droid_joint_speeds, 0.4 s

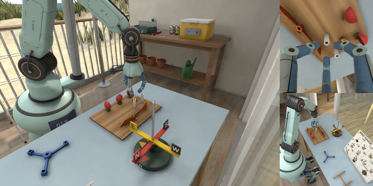R joints -36 11 115 -9 46 -72, 326 241 872, 0 0 -100, -41 91 0, 37, tips 0 -26 147, 23 13 147, -23 14 146. Torso joints 155. Base. Camera 758 -238 1240, -55 66 -51, 78 63 -2

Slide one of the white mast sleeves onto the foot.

[-0.01, 0.03, 0.02, -0.03, -0.05, 0.04, 0.74, 0.000, 0.000, 0.000, 0.000, 0.000, 0.000, 0.000, 0.000, 0.000, 0.000, 0.000, 0.000, 0.000]
